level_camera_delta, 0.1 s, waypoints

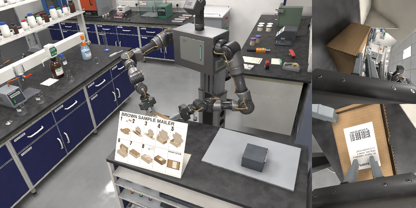R -116 1021 1445, 28 93 -24, -71 3 -70, 30. L 11 1019 1391, -92 23 -32, -21 -97 -8, 9. Base. Camera 1995, -5 54 84, 100 9 0

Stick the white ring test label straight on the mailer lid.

R512503487499500501500 L499504499501500499501 B500500501
